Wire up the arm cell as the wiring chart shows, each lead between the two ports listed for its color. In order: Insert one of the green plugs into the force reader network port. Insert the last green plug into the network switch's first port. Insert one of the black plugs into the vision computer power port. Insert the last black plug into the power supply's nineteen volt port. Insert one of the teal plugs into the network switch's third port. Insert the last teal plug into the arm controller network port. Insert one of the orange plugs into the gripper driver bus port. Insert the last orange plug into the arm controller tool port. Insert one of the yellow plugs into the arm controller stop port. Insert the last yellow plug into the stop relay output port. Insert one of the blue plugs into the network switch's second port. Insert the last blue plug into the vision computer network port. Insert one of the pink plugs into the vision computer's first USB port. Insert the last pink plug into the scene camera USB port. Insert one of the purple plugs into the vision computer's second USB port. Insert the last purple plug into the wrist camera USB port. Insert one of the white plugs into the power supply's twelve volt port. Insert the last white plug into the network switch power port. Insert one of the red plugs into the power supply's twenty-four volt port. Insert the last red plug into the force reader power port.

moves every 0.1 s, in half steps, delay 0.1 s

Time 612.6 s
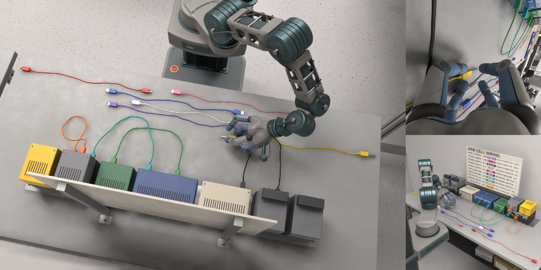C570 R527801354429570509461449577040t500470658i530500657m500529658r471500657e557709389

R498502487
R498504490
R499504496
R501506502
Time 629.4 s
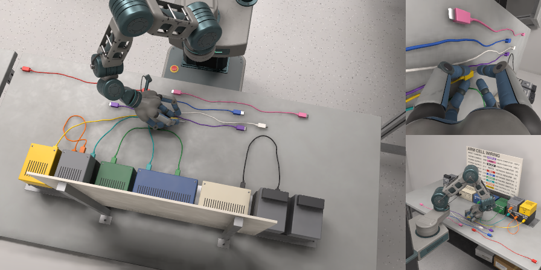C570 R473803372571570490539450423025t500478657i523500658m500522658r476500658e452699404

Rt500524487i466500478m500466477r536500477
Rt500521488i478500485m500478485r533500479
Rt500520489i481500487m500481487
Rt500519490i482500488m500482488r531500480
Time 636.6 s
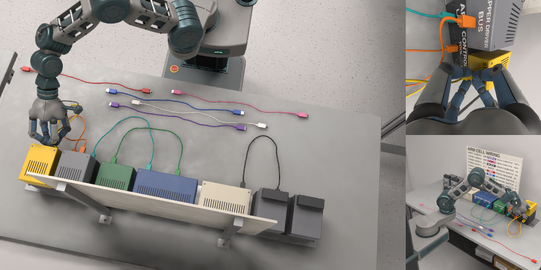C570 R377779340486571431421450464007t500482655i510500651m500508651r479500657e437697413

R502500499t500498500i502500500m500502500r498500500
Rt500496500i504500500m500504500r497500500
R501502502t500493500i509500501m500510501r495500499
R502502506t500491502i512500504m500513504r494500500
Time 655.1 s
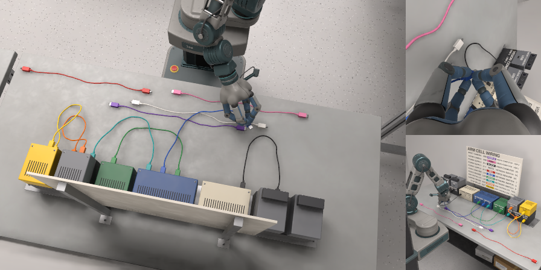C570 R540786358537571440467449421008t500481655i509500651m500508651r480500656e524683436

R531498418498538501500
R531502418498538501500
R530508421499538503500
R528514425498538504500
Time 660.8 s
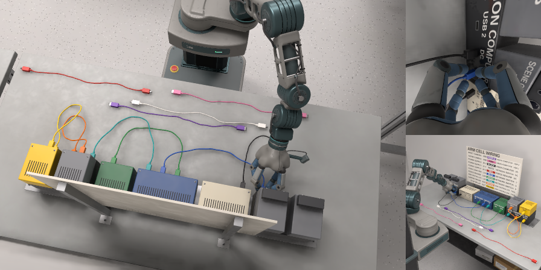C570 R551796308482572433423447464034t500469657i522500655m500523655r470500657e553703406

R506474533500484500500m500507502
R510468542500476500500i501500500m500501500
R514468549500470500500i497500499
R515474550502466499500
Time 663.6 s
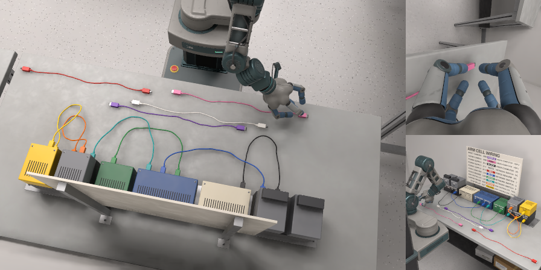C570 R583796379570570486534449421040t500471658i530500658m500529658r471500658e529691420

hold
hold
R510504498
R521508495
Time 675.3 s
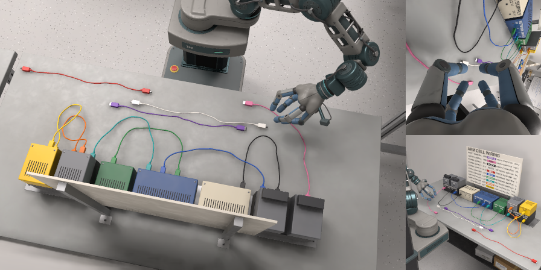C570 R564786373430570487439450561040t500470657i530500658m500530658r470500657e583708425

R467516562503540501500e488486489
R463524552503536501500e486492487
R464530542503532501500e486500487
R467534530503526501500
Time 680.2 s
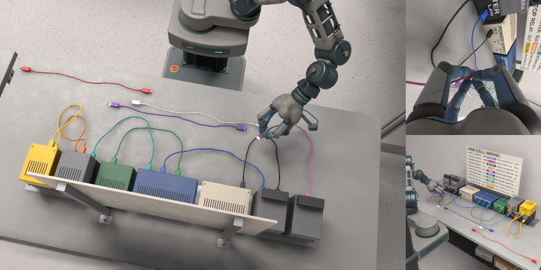C570 R552782346447570452416450519009t500480655i510500651m500508651r481500656e566693424

R513490428499460498500
R513490430498460497500
R508490434499462496500
R506492435501462497500e466490482
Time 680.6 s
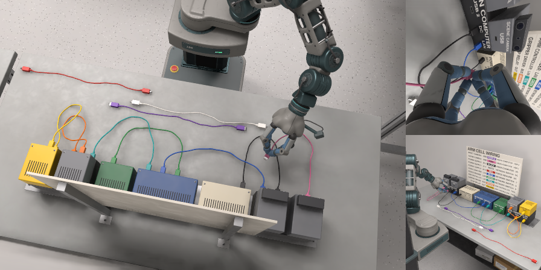C570 R555780330464570439413450494009t500480655i510500651m500508651r481500656e559691419

R503496434499464498500
R501498438499466498500r535499476
R496502445501472497500
R493504454501480497500i477500484r535499476
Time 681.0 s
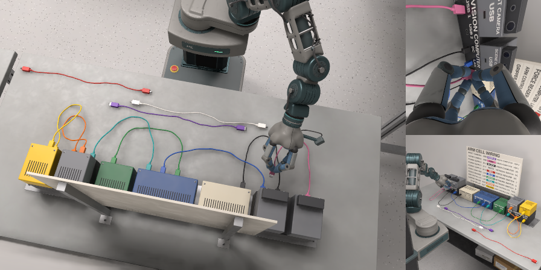C570 R557779316481570432417451472009t500480655i510500651m500508651r481500656e552690414

R495502475499488498500r534499476
R499500491r534499476
R497500499i477500483r534499476
Rr534499476
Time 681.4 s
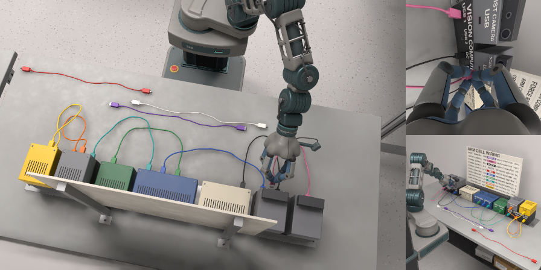C570 R556779311487570430419451466009t500480655i509500651m500508651r481500656e550690411

Rr534499476
R500500500r534498476
R503500498502500499500r534498476
R505500494504502495500r534498476
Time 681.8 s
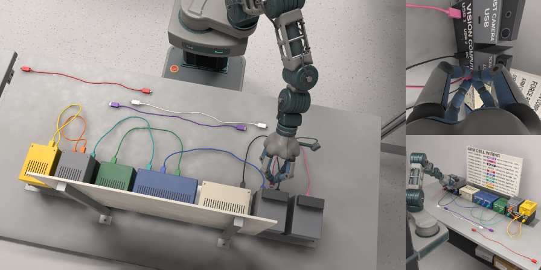C570 R556779311487571430419452466009t500480655i509500651m500508651r481500656e550690411

R504500492504502495500r534498476
R503500493r535498476
R500498493r535498476
R499498491r535498476
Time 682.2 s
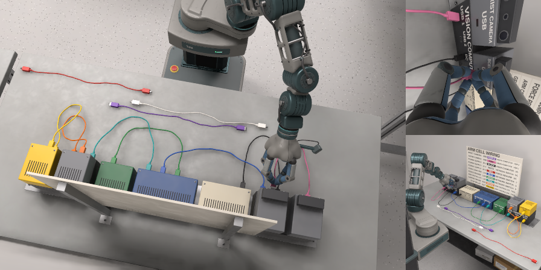C570 R557779309488572432418454466009t500480655i509500651m500508651r481500656e550691410

R498500490r534498476
R498500490r534498476
R498500490r535498476
R497500492r535498476
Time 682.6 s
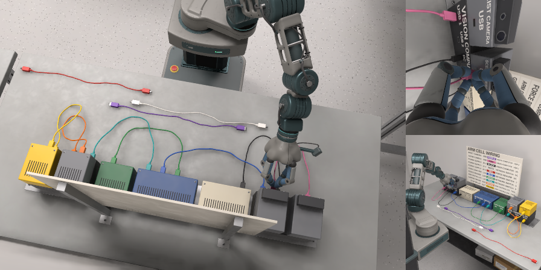C570 R556779307488572432418454466009t500480655i509500651m500508651r481500656e550691408

R497500492r535498476
Rr535498476
Rr535498476
Rr535498475
Rr535498475
R499502491r535498475
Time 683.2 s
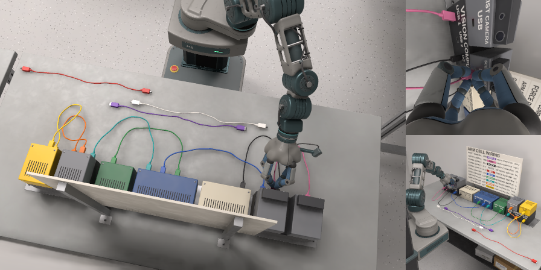C570 R556779307488572432418454466009t500480655i509500651m500508651r481500656e549692408

R497502485t501522487r535498475
R495502479r535498475
R496502476r535498476
R496500476r535497476
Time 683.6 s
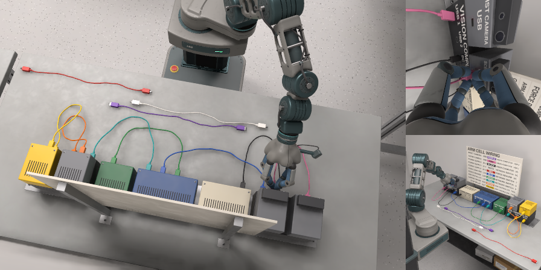C570 R556779305488573432418454466009t500480655i509500651m500508651r481500656e549692406

hold
R498500487
R498500494
R500500500
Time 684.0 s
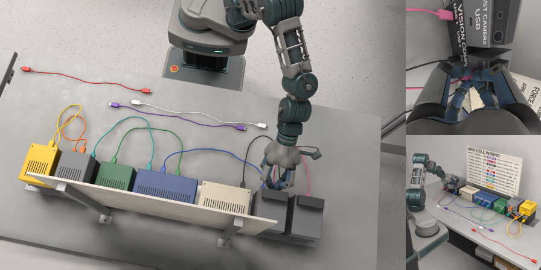C570 R556779305488573432418454466009t500480655i509500651m500508651r481500656e549692406

R501500504
R501500504
R501500504
hold
hold
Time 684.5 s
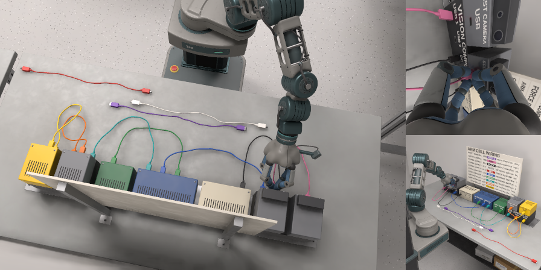C570 R556779305488572432418454466009t500480655i509500651m500508651r481500656e549692407

R498500501t500512494i488500492m500488492r519500489
R499500498t500499500i500500499m500500499r501500500
Rt500498500i502500500m500502500r498500500
Rt500497500i503500500m500504500r496500500
R501500504t500495500i508500502m500510502r494500500
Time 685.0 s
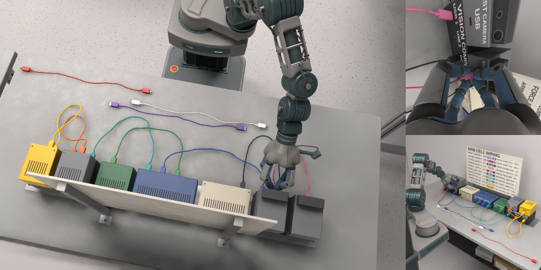C570 R556779305488572432418454466016t500476656i513500652m500511652r478500656e549692407

R503500508t500493501i512500504m500513504r492500501
R502500513t500493502i512500505m500513505r493500501
R501498519t500498502i510500504m500510504r496500501
R504488527500492500500i507500502m500507502r499500500
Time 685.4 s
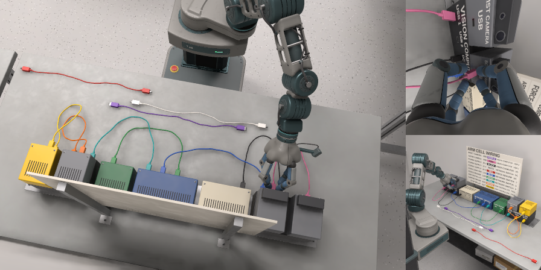C570 R556779308488572432418454466037t500469657i525500656m500525656r471500657e549691409

R504476534500484500500t500502500i504500501
R497472541500476500500
R490476546500468500500
R485484549500464500500
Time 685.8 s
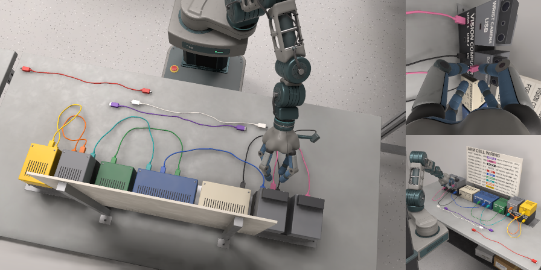C570 R556774317500572430425454453039t500471658i529500657m500529657r471500657e543684418

R481492550500464500500i501500500
R475502549500464500500
R468508549501462502500
R464512549501462502500
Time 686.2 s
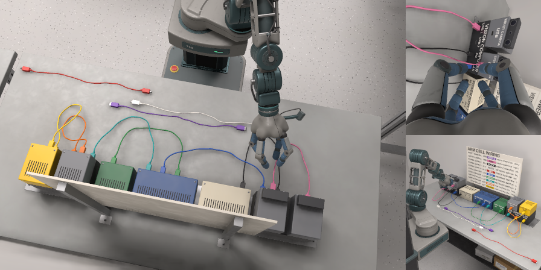C570 R552774327518571432441453435039t500471658i529500657m500529657r471500657e534679425

R461514549500462500500e453494503
R458518548502462499500e455500495
R455518551502462499500e455504487
R452518550499462498500e452506480
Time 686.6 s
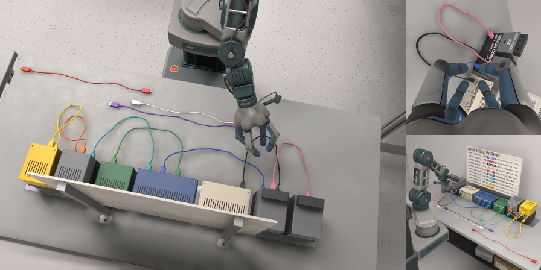C570 R543777339535572440461452421039t500471658i530500657m500529657r471500657e524678425

R452518550499462498500e449508475
R451518549499462498500e444512475
R453518547499462498500e446518479
R454518546500462500500e445520480
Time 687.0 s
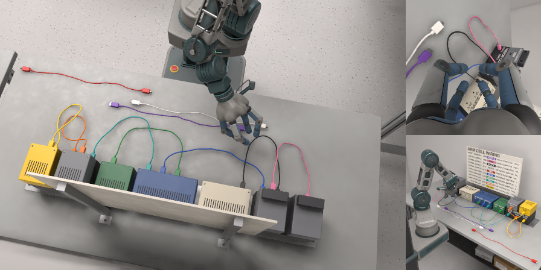C570 R534781350551570450484451414039t500471658i530500657m500529657r471500657e513681421

R457518544500460500500e441516475
R460518540500462500500e443516474
R463518538499462498500e444520475
R470522538499462498500
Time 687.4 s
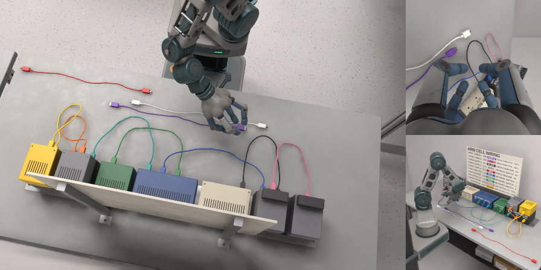C570 R526784359563570465508450414039t500471657i530500657m500529657r471500657e502684416

R478526532500462500500
R487530524500466500500
R500534517500470500500
R510536510500476500500
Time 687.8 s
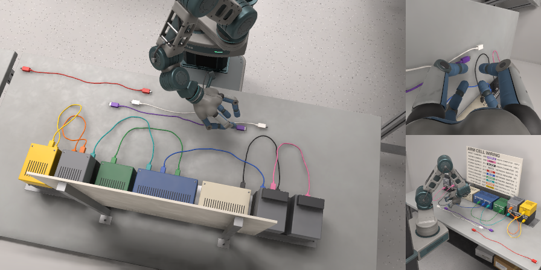C570 R523791365570569482530449419039t500471657i530500657m500529657r471500657e494689410

R515534504500482500500
R511522502501490502500
hold
hold
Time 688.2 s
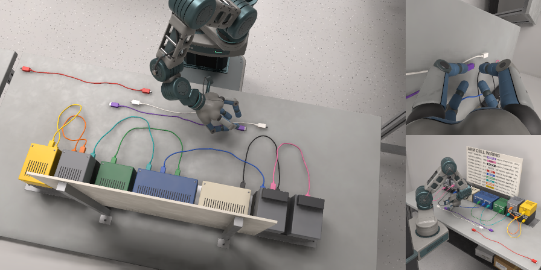C570 R526795366571570488537449422039t500471657i530500657m500529657r471500657e493692406

hold
R510504498
R521510495
R528516495
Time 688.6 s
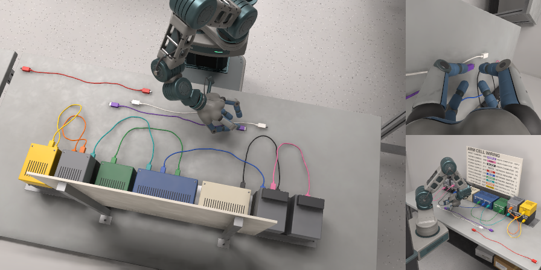C570 R528796365571570488537449422039t500471657i530500657m500529657r471500657e494693405

R531520496
R528522495499502498500
R521522495
R512518496
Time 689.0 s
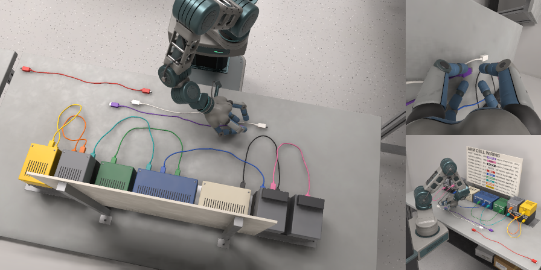C570 R534801364571569487536449422039t500471657i530500657m500529657r471500657e495696402

R506512498
R503508501t500499500
hold
Rt500496501
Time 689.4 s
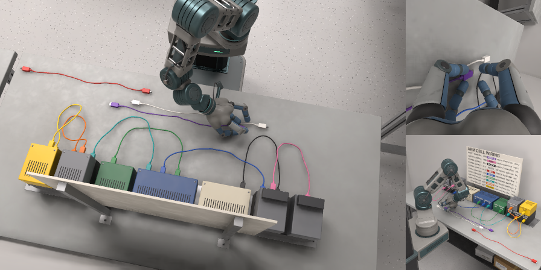C570 R534802365571569488536449422036t500473656i530500657m500529657r471500657e495696401

Rt500501502i496500501m500496501r504500501
Ri496500500r508500500
Rt500502501i495500500m500496500r504500500
Rt500503501i494500500m500494500r505500500
Rt500499501r499500500
Rt500504499i492500497m500492497r508500497
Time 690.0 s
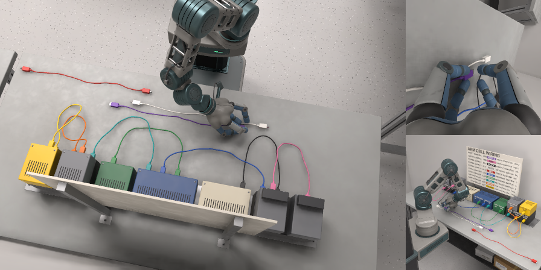C570 R534803364571569488536449422026t500478657i523500658m500523658r476500658e495697401

Rt500515493i478500488m500477488r525500488
Rt500523487i468500478m500467478r536500478
Rt500521488i475500483m500475483r533500480
Rt500517490i485500490m500485490r529500483
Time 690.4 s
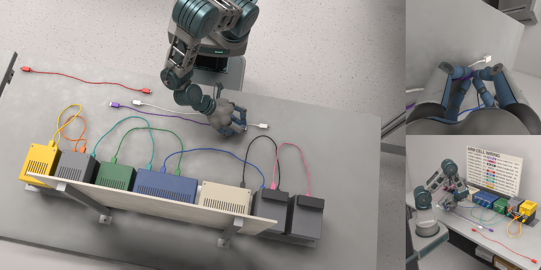C570 R535803364571569487536449422009t500481656i509500651m500508651r480500656e495697401

Rt500516492i487500492m500487492r527500485
Rt500515492m500488492r526500485
Ri488500493m500488493
R500496500t500517491i484500490m500485490r530500482
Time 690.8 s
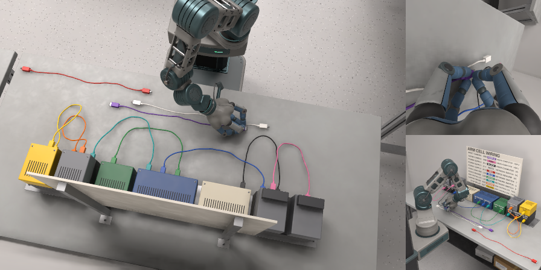C570 R535803364571569487536449422009t500481656i510500651m500509651r479500657e494697401

R502484499500506500500t500522487i477500484m500478484r537500475
R503470498500512500500t500523486i476500482m500477482r538500473
R507460495500520500500m500477482
R509454489500526500500
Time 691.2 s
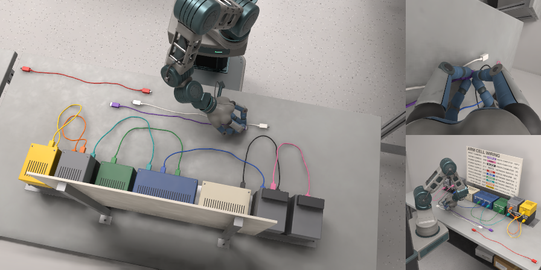C570 R535798364570569483531449420008t500481655i509500651m500508651r480500657e498692405

R517454483500532500500
R525458476500536500500
R531466471498536501500e557476543
R534472469498536501500e562486547
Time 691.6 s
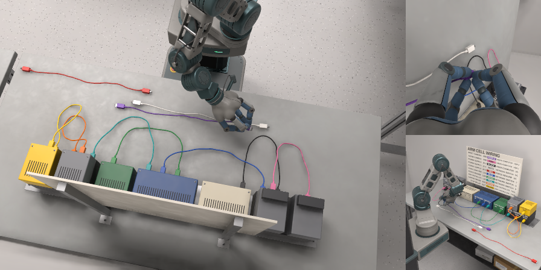C570 R539789359563570466510449414008t500482655i509500651m500508651r480500657e508685415

R538478467498538501500e563492546
R541482464498538501500
R546486461498538501500
R548492457498538501500
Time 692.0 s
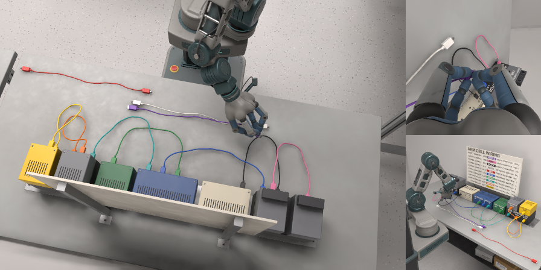C570 R547785351551570450487449415008t500482655i509500651m500508651r480500657e521683423

R553494456498538501500
R554498455498538501500
R553502454499538503500
R554506451499538503500
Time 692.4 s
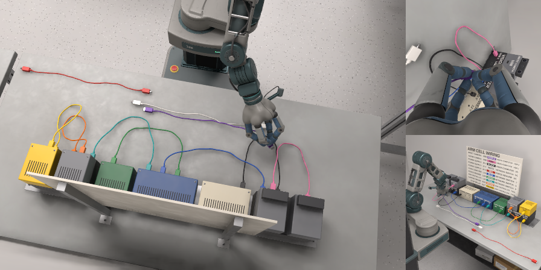C570 R558784341535570438464449422007t500482655i509500651m500508651r480500657e534683425

R551508450498538504500
R547512448498538504500
R544516448499538503500
R538520447499538503500
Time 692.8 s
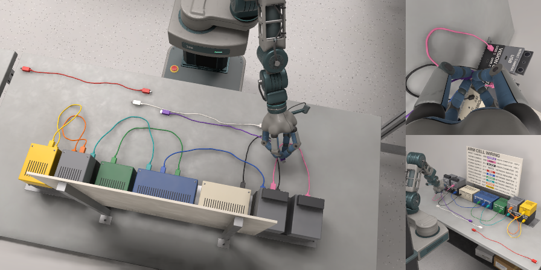C570 R568786330516570430445448435007t500482655i509500651m500508651r479500657e548688422

R533522443499538503500
R529524443499538503500
R521526442499536503500
R513524442499532503500
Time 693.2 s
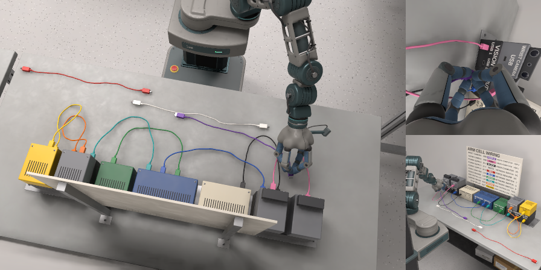C570 R575791317496570429430447452007t500482655i509500651m500508651r479500657e561700413

R504522449498526501500
R498518458498520501500
R497510475t500521488r538501473
hold
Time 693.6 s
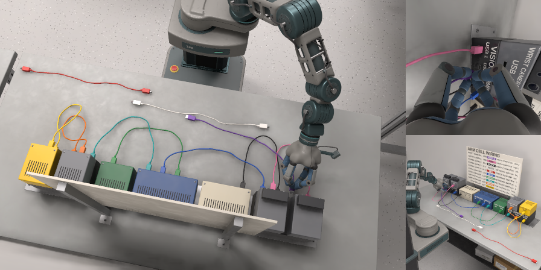C570 R575795307483570431423447466007t500482655i509500651m500508651r479500657e566709406

R498498501500500500500
hold
hold
R503502493
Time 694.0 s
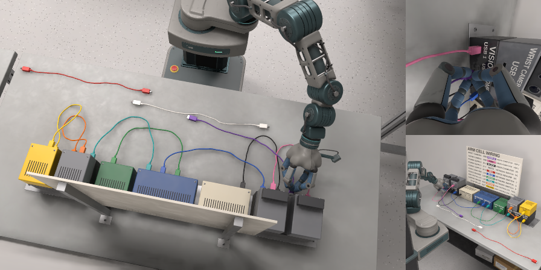C570 R575795307482570431423447466007t500482655i509500651m500508651r479500657e566709406

R505502489r539501473
R504502488502502499500r539501473
R499502491r539501473
R499500491r539501472
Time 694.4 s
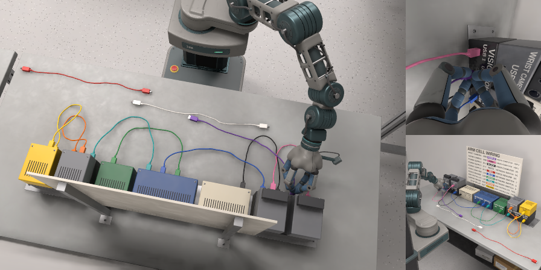C570 R576795305482570431422447466007t500482655i509500651m500508651r479500657e566710404

R499500491
R499498491
R496498491
R496500491r539501472
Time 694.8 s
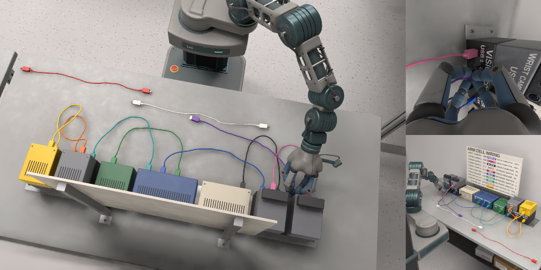C570 R576795303482571431422447466007t500482655i509500651m500508651r479500657e566711403

R498502490r539501472
Rr539501472
R497500492r539501472
Rr539501472
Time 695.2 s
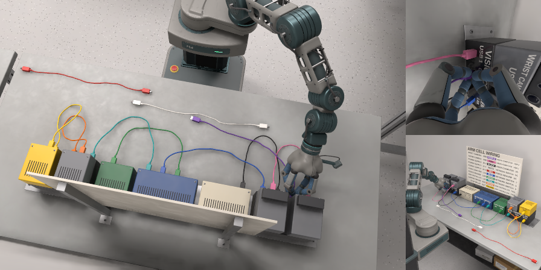C570 R576795303482571432422447466007t500482655i509500651m500508651r479500657e566711402

Rr539501472
Rr539502472
R497502485r539502472
R495502479r539502472
R495502475r539502472
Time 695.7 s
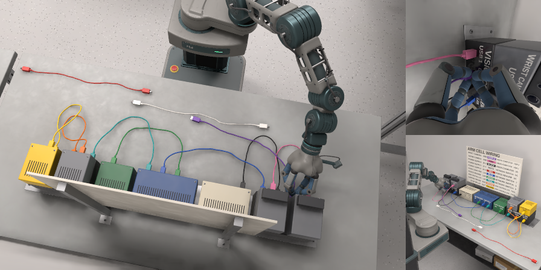C570 R576795302482571432422447465007t500482655i509500651m500508651r479500657e566712402

R493502473r539502472
Rt500522487r538500474
hold
R496502488
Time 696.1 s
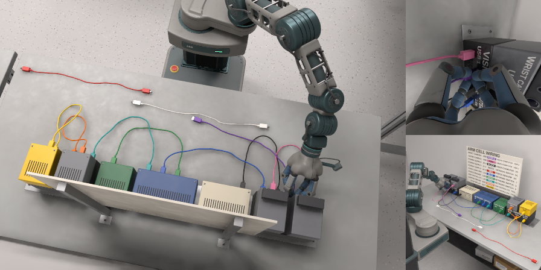C570 R575795301482571432422447465007t500482655i509500651m500508651r479500657e565712401

R498500494
R499500498
R499500503
hold
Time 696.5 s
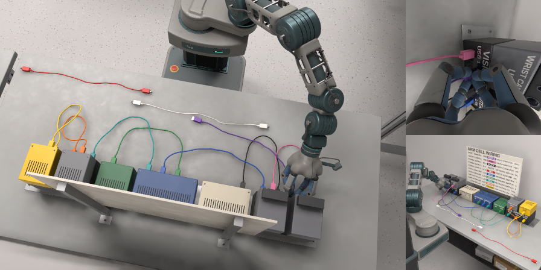C570 R575795301482571432422447466007t500482655i509500651m500508651r479500657e565712401

hold
Rt500517491i482500488m500482488r530500482
R498500497t500506497i494500496m500494496r511500495
Rt500499500i501500500m500501500r499500500
R499500498t500497500i503500500m500503500r497500500
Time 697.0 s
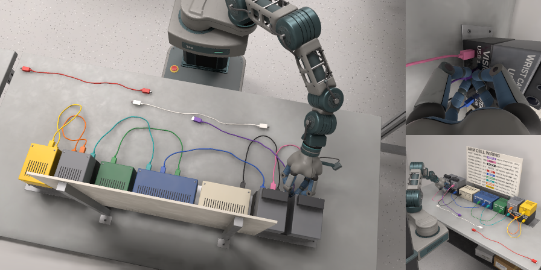C570 R575795301482571431422447466009t500481655i510500652m500509652r478500657e565712401

R501502502t500496500i504500500m500504500r496500500
R502502506t500492501i511500503m500512503r494500500
R502500513t500490502i514500505m500514504r494500500
R504496519t500494502i513500505m500513504e505498518
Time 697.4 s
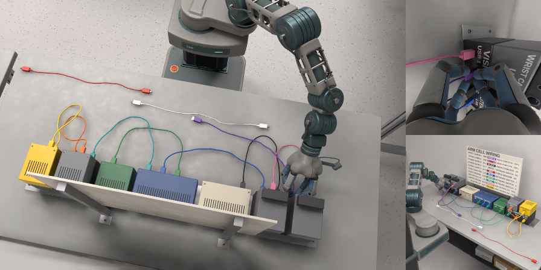C570 R575795302482571431422447466024t500474656i517500653m500517653r473500657e566711402

R502484528500508500500t500499501i512500504m500509503r499500500
R502470538500518500500i507500502
R495462549500528500500t500501500i503500501m500503501
R487464558500534500500
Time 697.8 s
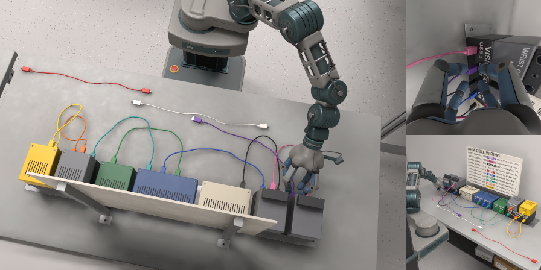C570 R575791309476570433419447473038t500471657i530500657m500528657r470500657e569709409

R477470562500536500500
R467476562500538500500
R457484561500540500500
R452488560500542500500
